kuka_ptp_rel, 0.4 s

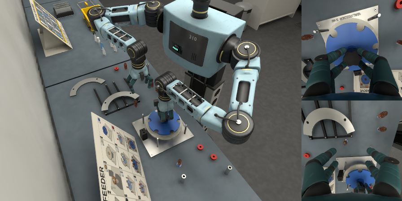R joints 84 53 -95 144 -101 88 112, 281 -134 1002, 0 0 -100, -94 34 -1, 69, tips 18 -43 131, 19 43 131, -19 43 131, -19 -43 131. L joints 70 34 -90 129 71 -92 -26, 306 61 963, 0 0 -100, 50 87 0, 21, tips 18 18 130, 19 -19 131, -19 -16 131, -19 22 131. Torso joints 778. Base. Camera 749 446 1753, -45 -48 -76, -72 70 -2

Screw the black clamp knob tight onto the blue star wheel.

R: GRIP(69.7)
L: PTP_REL {A1 1.11, A2 -0.07, A3 -0.91, A4 -0.08, A5 0.65, A6 0.67, A7 -11.98}
L: GRIP(6.0)
